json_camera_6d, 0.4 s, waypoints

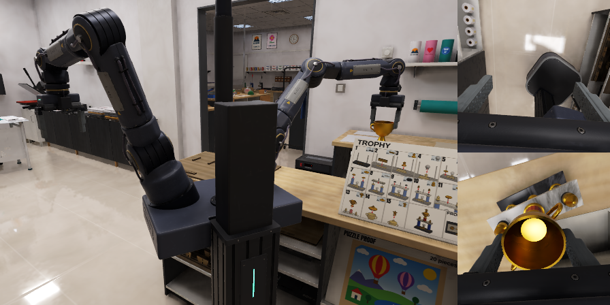R 638 -115 1141, 0 96 27, 72 19 -67, 76. L -541 -70 913, 0 96 27, 57 -22 79, 110. Base. Camera 1361, 0 -96 -27
{"right": {"position": [0.638, -0.115, 1.141], "rotation": [0.698, -0.196, 0.688, 0.716, 0.187, -0.673], "gripper": 0.076}, "left": {"position": [-0.541, -0.070, 0.913], "rotation": [-0.819, -0.155, 0.553, 0.574, -0.220, 0.789], "gripper": 0.110}, "base": [0.000, 0.000, 0.000]}

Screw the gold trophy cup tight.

{"right": {"position": [0.637, -0.115, 1.141], "rotation": [0.985, 0.042, -0.170, -0.175, 0.264, -0.948], "gripper": 0.066}, "left": {"position": [-0.541, -0.070, 0.913], "rotation": [-0.819, -0.155, 0.553, 0.574, -0.220, 0.789], "gripper": 0.110}, "base": [0.000, 0.000, 0.000]}
